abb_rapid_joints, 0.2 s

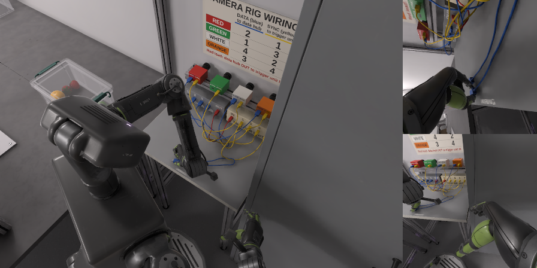R joints 58 82 -94 138 -143 21 -100, 312 -146 135, -14 61 -78, 98 22 0, 96, tips 15 -12 123, 21 106 124, 4 106 125, -13 107 122, -28 104 102. L joints 81 21 -130 111 68 -105 135, 296 235 19, -45 42 -79, -69 -73 0, 1, tips 14 -36 124, 19 -61 126, 6 -43 71, -10 -40 63, -21 -39 57. Torso joints 468. Base. Camera 61 -356 1085, 30 50 -81, 85 -53 -1
T_ROB_R: MoveAbsJ [57.9,81.6,-94.4,137.9,-143.1,20.7,-100.0], vmax, fine, tool0;
T_ROB_R: g_MoveTo 96.0;
T_ROB_R: Set_thumb [15.0,-12.0,123.1];
T_ROB_R: Set_index [21.1,105.7,124.2];
T_ROB_R: Set_middle [4.0,106.2,125.3];
T_ROB_R: Set_ring [-12.5,106.7,121.6];
T_ROB_R: Set_little [-28.1,104.4,102.2];
T_ROB_L: MoveAbsJ [80.6,20.6,-130.4,110.9,68.4,-104.6,135.3], vmax, fine, tool0;
T_ROB_L: g_MoveTo 1.1;
T_ROB_L: Set_thumb [14.2,-36.2,123.6];
T_ROB_L: Set_index [19.1,-61.4,125.6];
T_ROB_L: Set_middle [6.1,-43.2,71.4];
T_ROB_L: Set_ring [-9.9,-40.3,63.1];
T_ROB_L: Set_little [-20.9,-39.3,56.7];
Set_torso [468.1];
Set_base [0.0,0.0,0.0];

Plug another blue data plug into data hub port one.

T_ROB_R: MoveAbsJ [57.8,81.6,-94.3,137.9,-143.4,20.7,-99.8], vmax, fine, tool0;
T_ROB_L: MoveAbsJ [82.4,23.1,-131.3,114.8,68.2,-104.9,136.2], vmax, fine, tool0;
T_ROB_L: g_MoveTo 0.0;
T_ROB_L: Set_thumb [17.9,-61.3,112.4];
T_ROB_L: Set_index [20.7,-32.9,113.0];
T_ROB_L: Set_middle [6.2,-43.2,69.2];
T_ROB_L: Set_ring [-10.0,-40.4,60.7];
T_ROB_L: Set_little [-20.4,-39.4,54.7];
Set_base [0.1,0.1,0.0];
